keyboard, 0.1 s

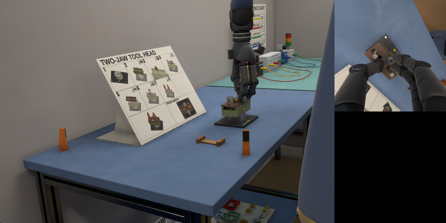R 243 268 1246, 0 100 1, 27 1 -96, 8, tips 0 -16 177, 15 14 177, -15 14 178. Camera 1233, -2 25 97, 100 7 0

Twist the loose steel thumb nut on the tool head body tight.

> d1 e9 x8
